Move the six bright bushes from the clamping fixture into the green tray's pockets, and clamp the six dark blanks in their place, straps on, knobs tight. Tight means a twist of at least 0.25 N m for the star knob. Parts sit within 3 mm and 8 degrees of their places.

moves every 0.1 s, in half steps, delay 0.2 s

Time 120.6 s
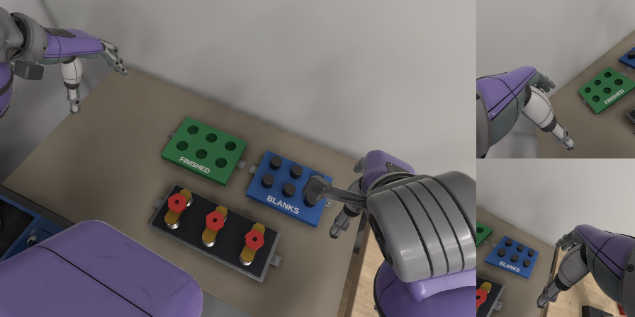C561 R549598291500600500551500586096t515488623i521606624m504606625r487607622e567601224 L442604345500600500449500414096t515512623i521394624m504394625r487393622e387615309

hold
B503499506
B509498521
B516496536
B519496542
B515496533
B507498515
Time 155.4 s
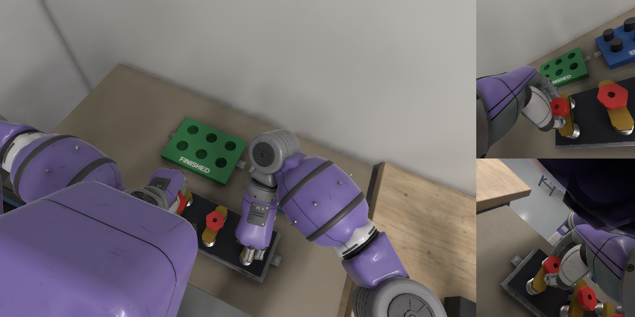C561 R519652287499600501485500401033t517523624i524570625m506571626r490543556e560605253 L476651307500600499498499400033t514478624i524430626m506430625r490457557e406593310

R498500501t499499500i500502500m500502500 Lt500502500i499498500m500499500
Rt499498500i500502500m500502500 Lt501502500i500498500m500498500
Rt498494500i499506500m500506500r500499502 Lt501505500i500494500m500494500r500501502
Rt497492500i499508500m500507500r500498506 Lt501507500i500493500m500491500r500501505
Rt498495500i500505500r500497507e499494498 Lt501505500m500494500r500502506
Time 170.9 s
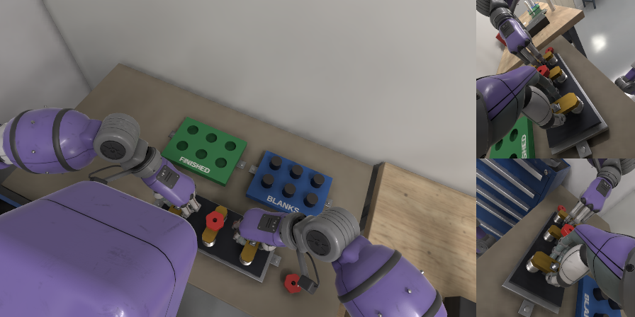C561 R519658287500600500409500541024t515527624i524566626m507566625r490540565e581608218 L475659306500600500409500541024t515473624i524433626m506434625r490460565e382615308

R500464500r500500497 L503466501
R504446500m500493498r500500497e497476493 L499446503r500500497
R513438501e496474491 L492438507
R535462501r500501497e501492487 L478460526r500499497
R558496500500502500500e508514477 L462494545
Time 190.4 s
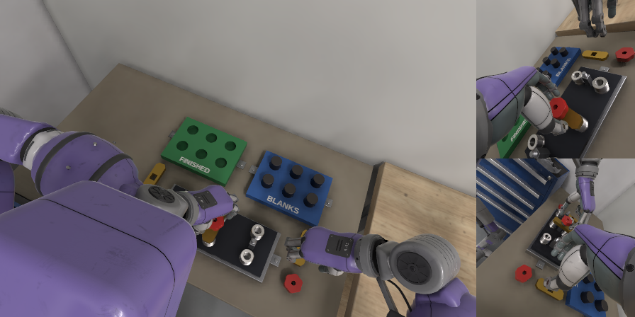C561 R545646275500600500409500541045t515517625i523577625m506577625r490540566e583611198 L497652297499600501414499449051t515487624i524420625m507420625r490460566e406596312

L501500502499596498500e502566516
L501500502497598499500e528576521
L501502502498606501500
L500500500500616500500
L501500497500622500500e594526510
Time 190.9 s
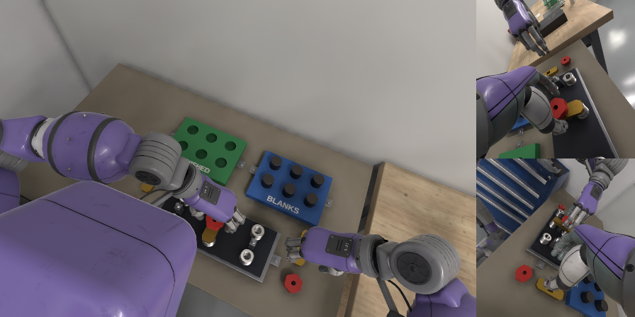C561 R545646275500600500409500541045t515517625i523577625m506577625r490540566e583610198 L497652297500600501406499534051t515486624i524420625m507420625r490460566e403612315

L502500499498622501500
L502500499501622502500
L499500498501622502500e614488485
L499502498501622504500e600452475
Re500500500 L500500500503622501500e587418465
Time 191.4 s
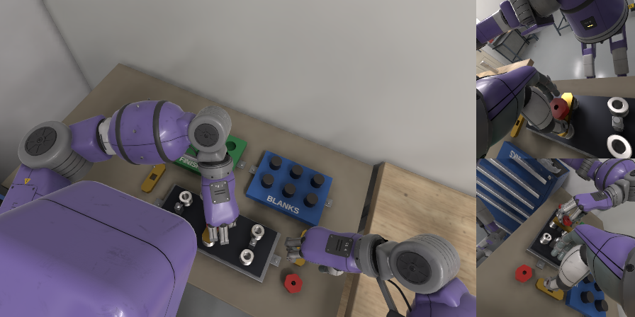C561 R545646275500600500409500541045t515517625i523577625m506577625r490540566e583610198 L497652297501600500488500599051t515486624i524420625m507420625r490460566e427620317

L500498500503600501500t500495500i500505500m500505500e566418465
L498498501503558503500t500489500i500510500m500511500e537442474
L499500503503498501500t500488500i500512500m500512500
L499500503502434499500t500493500i500510500m500510500e460494514
L498500501502392499500t501495499i499501500m500500499e427494523
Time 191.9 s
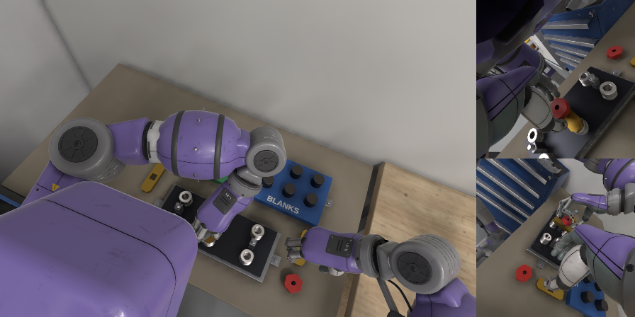C561 R545646275500600500409500541045t515517625i523577625m506577625r490540566e583610198 L497652297500600499571501570041t515481624i524425625m507425625r490460566e446605310

L498500501500380500500t504483496i498505498m499504497r500500497e405488521
L499500503500376500500t506472491i498510496m499509495
L496498501500376500500t506472492i499512497m499510496r500500497e384484507
L497498499499376498500t506471491i498516496m500514496r500500497e388472495
L497498497499376498500e395452479
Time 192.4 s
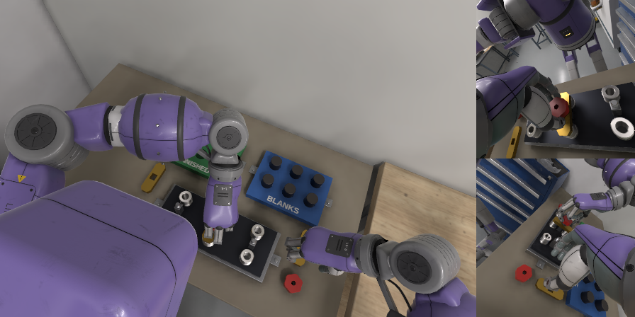C561 R545646275500600500409500541045t515517625i523577625m506577625r490540566e583610198 L498652297500600501492499600033t513477624i524429625m506430624r490460563e427602314

L497498497499382498500r500500497
L499498496497390499500t507471491r500499497e442422456
L499498496499398496500
L497498497499418498500e490410444
L499498496500434500500r500499498e500452468
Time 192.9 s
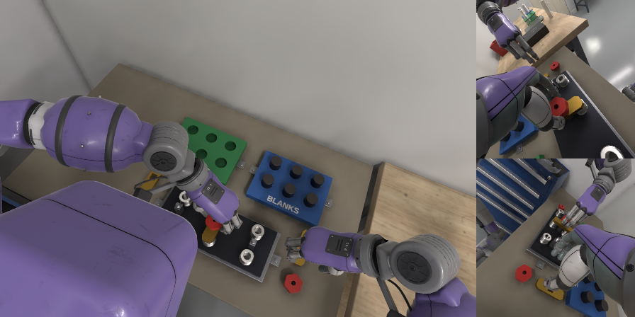C561 R545646275500600500409500541045t515517625i523577625m506577625r490540566e583610198 L497652297499600501408499539032t513477624i523429625m506431625r490459559e405589308

L499498496500440500500e501482487
L499498496500440500500e504490494
L498500494500434500500e515496500
L500500494502422499500e529508512
L500500496502412499500e547520522
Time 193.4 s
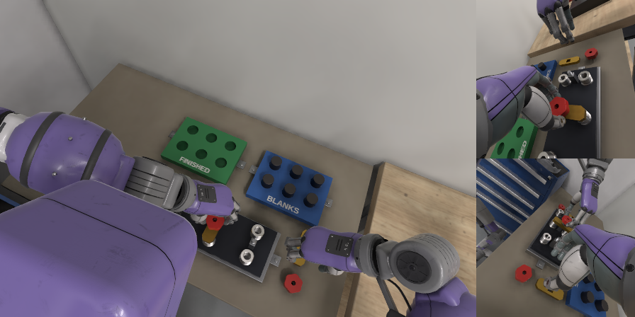C561 R545646275500600500409500541045t515517625i523577625m506577625r490540566e583610198 L497652297499600500403499476032t514477624i524429625m506430625r490458556e404577301

L502500495500400500500e576532530
L503500497500386500500e604548534
L503500497502378499500e622550525
L503500497502384499500t506476493i499513497m499511496r500499500
L503500497502422499500t502491498i499505499m500504499
